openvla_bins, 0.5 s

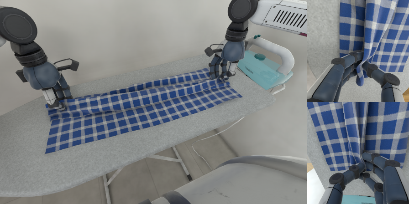R 268 -94 553, 5 75 66, -32 -62 72, 0, tips 0 6 141, 23 18 145, 0 23 147, -23 -1 143. L -298 4 466, 5 74 67, 32 63 -71, 0, tips 0 17 142, 23 8 143, 0 0 147, -23 -6 144. Camera 1262, 0 -66 -75

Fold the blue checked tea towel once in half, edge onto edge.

135 147 115 137 125 130 0 128 128 128 128 128 128 128 128 128 128 128 128 136 148 114 139 125 131 0 128 128 128 128 128 128 128 128 128 128 128 128
